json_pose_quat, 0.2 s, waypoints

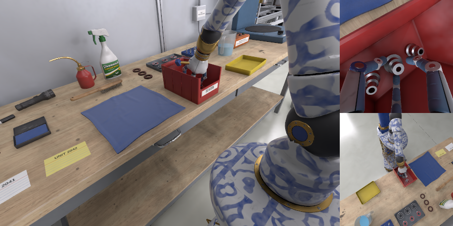R 556 -170 941, 40 1 -92, 46 -86 20, 50, tips 0 -32 147, 29 17 147, -29 17 147. Camera 57 353 1306, 64 -49 -60, -65 -75 -8
{"arm": {"position": [0.556, -0.170, 0.941], "rotation": [0.051, 0.945, 0.256, 0.199], "gripper": 0.050, "thumb": [0.000, -0.032, 0.147], "index": [0.029, 0.017, 0.147], "middle": [-0.029, 0.017, 0.147]}}

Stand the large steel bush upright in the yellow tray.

{"arm": {"position": [0.556, -0.170, 0.940], "gripper": 0.027, "thumb": [0.000, -0.020, 0.147], "index": [0.017, 0.011, 0.147], "middle": [-0.017, 0.010, 0.147]}}
